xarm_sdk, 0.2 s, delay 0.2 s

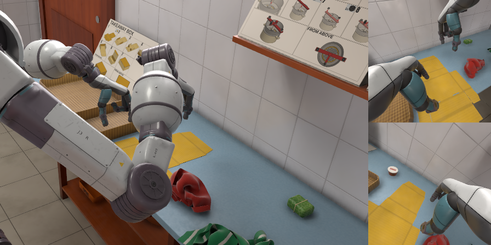R 641 -182 206, -10 -1 -100, 99 -4 -10, 49, tips 22 10 153, 21 105 155, 8 54 93. L 513 -21 153, -11 -38 -92, -99 14 6, 50, tips 22 -10 153, 22 -106 155, 8 -54 93. Base. Camera -148 -1115 893, 58 65 -50, 77 -63 8
right.set_servo_cartesian([640.9, -181.8, 206.1, -174.5, 0.8, 87.6])
right.set_gripper_position(353)
right.move_thumb(21.7, 9.9, 153.1)
right.move_index(21.5, 105.5, 154.5)
right.move_middle(8.3, 54.0, 92.9)
left.set_servo_cartesian([513.0, -20.6, 153.3, 176.3, -23.2, -96.7])
left.set_gripper_position(355)
left.move_thumb(21.8, -9.8, 153.1)
left.move_index(21.6, -105.6, 154.6)
left.move_middle(8.0, -54.2, 92.9)
base.move(0.0, 0.0, 0.0)

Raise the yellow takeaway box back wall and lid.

right.set_servo_cartesian([689.2, -125.2, 133.4, -174.5, 0.8, 86.6])
right.set_gripper_position(351)
right.move_thumb(21.6, 9.8, 153.1)
right.move_index(21.5, 105.4, 154.5)
right.move_middle(8.3, 53.8, 92.9)
left.set_servo_cartesian([491.4, -10.3, 115.2, 176.2, -26.6, -97.6])
left.set_gripper_position(354)
left.move_thumb(21.7, -9.7, 153.1)
left.move_index(21.5, -106.0, 155.3)
left.move_middle(8.0, -54.2, 92.8)
base.move(0.0, 0.1, 0.0)
